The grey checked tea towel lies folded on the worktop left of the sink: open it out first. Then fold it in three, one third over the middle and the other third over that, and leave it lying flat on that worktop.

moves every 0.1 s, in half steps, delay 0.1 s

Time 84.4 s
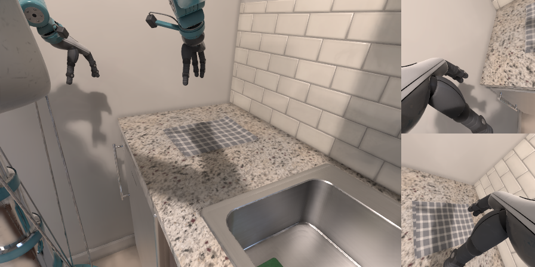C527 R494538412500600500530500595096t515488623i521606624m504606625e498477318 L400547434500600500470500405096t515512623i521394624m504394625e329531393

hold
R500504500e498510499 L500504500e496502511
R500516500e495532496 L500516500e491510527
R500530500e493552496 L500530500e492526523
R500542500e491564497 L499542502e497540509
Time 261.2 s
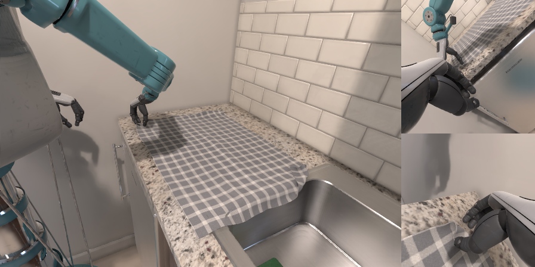C527 R437601464503600498418503557030t515525624i521571625m504568625e469529388 L385588429516598507410518459010t515466624i521441625m504440625e288555391

Rt500504500i500496500m500496500
Rt500504500i500496500m500496500
Rt500505500i500496500m500496500
R501504498t500505500i500496500m500496500
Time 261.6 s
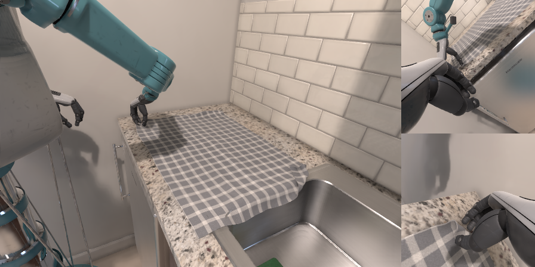C527 R437601464503600499418503557023t515528624i521567625m504564625e469529388 L385588429516598507410518459010t515466624i521441625m504440625e288555391

Rt500506499i500496500m500496500
Rt500506499i500496500m500496500
Ri500496500m500496500
Rt500504500i500496500m500495500
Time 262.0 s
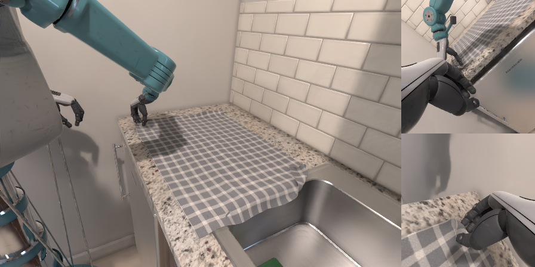C527 R437601464503600498418503557013t515532624i521562625m504559625e469529388 L385588429516598507410518459010t515466624i521441625m504440625e288555391

Rt500504500i500496500m500495500
Rt500504500i500495500m500495500
Rt500506500i500495500m500495500
R500506500t500506500i500495500m500495500
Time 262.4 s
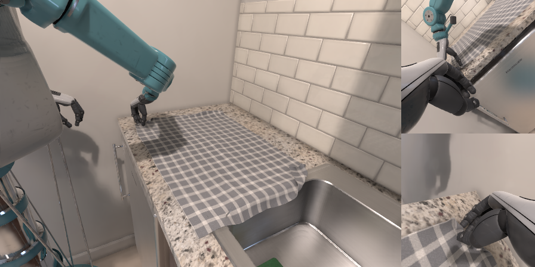C527 R437601464503600498418503557006t515535625i521557625m504553625e469529388 L385588429516598507410518459010t515466624i521441625m504440625e288555391

Rt500503500i500495500m500495500
Rt500502499i500494500
Ri500493499m500496499
Rt501511497i499495498m500497498
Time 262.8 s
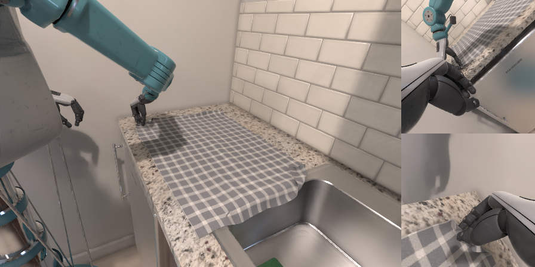C527 R437601464503600499418503557002t515535626i521554626m504550626e469529388 L385588429516598507410518459010t515466624i521441625m504440625e288555391

Rt502523493i498489495m501494497
Rt503533487i498482492m501491495
Rt504535484i498479489m501489493
Rm501488493
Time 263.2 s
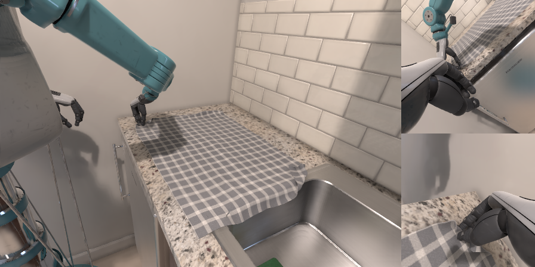C527 R437601464503600499418503557000t514537625i520553626m504549626e469529388 L385588429516598507410518459010t515466624i521441625m504440625e288555391

Rt505535484i499479490
hold
hold
R499496497499500502500
R497490497501500504500
